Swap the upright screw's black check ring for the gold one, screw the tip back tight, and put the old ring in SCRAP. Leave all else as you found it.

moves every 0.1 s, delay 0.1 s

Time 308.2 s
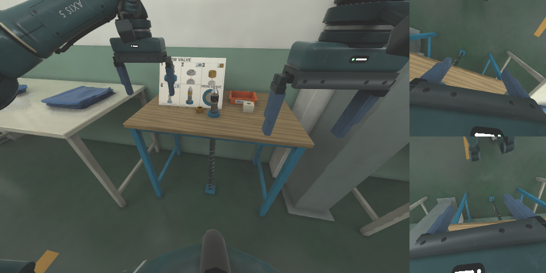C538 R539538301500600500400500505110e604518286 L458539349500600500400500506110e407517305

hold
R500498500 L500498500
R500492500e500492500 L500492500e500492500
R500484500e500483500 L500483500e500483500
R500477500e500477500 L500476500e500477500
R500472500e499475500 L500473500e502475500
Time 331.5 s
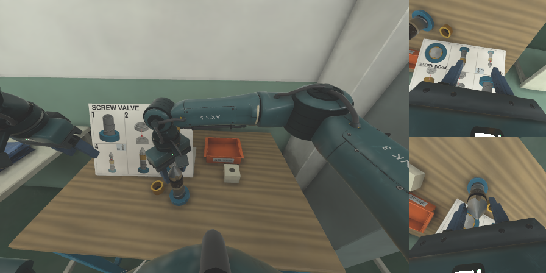C538 R473595320501600500430500428050e547533310 L413570321505594534401500514063e362542249

R500499500500546500500e500491498
R500500500500555500500
R500500500500557500500
R501500500500558500500
R500499500500558500500
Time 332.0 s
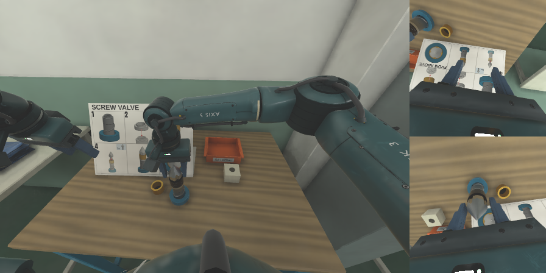C538 R473594320501600500400501507050e546529309 L413570321505594534401500514063e362542249

R500500500500557500500
R500500499500557500500
R500500499500557500500
R500500500501558500500e498488497
R500500501500558500500
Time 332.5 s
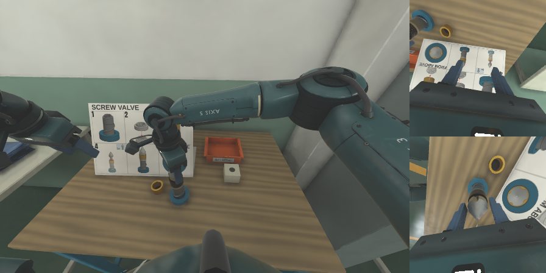C538 R473594320500600499455500589050e546526308 L413570321505594534401500514063e362542249

R500500501500558500500
R500500500500557500500
R500500500501557500500
R500500499500557500500
R500500500500558500500e496487495
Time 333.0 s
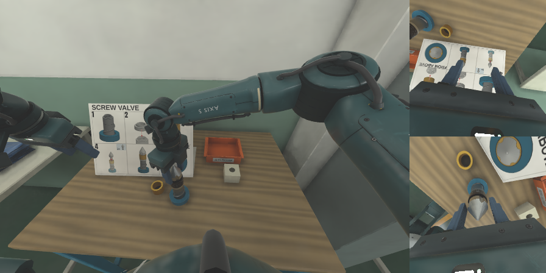C538 R473594320500600500555500584050e544521307 L413570321505594534401500514063e362542249

R500500500500558500500
R500500500500558500500
R500500500500557500500
R501500501500557500500
R500500500500558500500e492484491
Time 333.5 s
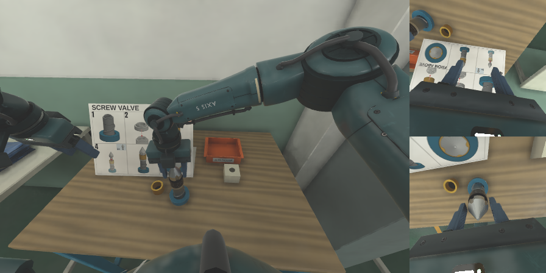C538 R473594320500600500600500495050e542514304 L413570321505594534401500514063e362542249

R500500500500558500500
R500500500500557500500
R500500500500553500500
R500500500500534500500
R499499500500513500500
